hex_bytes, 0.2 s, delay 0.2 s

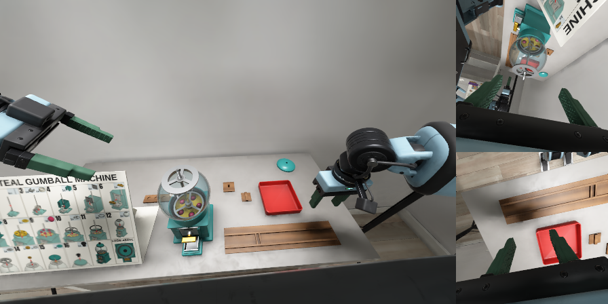R 287 414 235, 0 100 0, -100 0 -8, 60. L -262 204 223, 65 74 17, -25 0 97, 99. Base. Camera 575, 0 67 74, 100 0 0

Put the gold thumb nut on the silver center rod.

7FE80180580080080075080080080080080080018D7E788F7D5
